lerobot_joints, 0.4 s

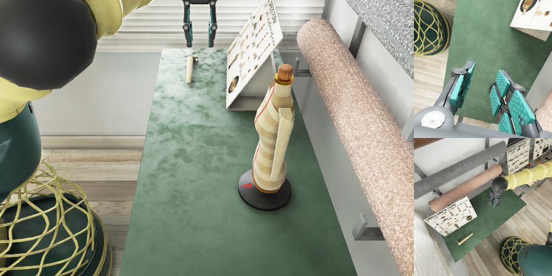R joints 142 42 60 105 126 91 -16, 647 -190 331, -1 -3 -100, 93 -36 0, 38. Torso joints 407. Base. Camera 374 -929 698, 28 70 -66, 93 -36 1
{"j1.pos": 141.8, "j2.pos": 42.3, "j3.pos": 60.4, "j4.pos": 105.2, "j5.pos": 126.3, "j6.pos": 91.2, "j7.pos": -15.9, "grip.pos": 34, "t1.pos": 406.8, "forward.pos": 0.0, "left.pos": 0.0, "turn_left.pos": 0.0}

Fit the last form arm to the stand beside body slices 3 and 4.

{"j1.pos": 137.6, "j2.pos": 33.4, "j3.pos": 61.7, "j4.pos": 103.0, "j5.pos": 127.4, "j6.pos": 85.2, "j7.pos": -11.2, "grip.pos": 34, "t1.pos": 406.8, "forward.pos": -0.1, "left.pos": 0.0, "turn_left.pos": 0.0}
